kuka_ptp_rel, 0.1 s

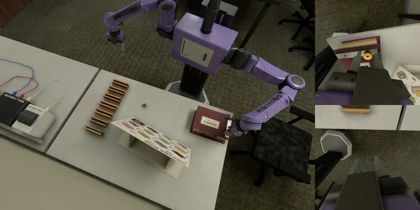R joints 160 -15 -56 125 48 -69 -72, 299 -471 202, 0 0 -100, 37 -93 0, 42. L joints 120 89 61 115 -46 -108 141, 414 387 104, -3 -14 -99, 99 -17 0, 36. Torso joints 632. Base. Camera 886 173 1048, -38 -22 -90, -52 86 1

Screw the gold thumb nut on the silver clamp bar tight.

L: PTP_REL {A1 0.01, A2 -0.29, A3 -0.13, A4 0.58, A5 -1.05, A6 -0.28, A7 0.93}
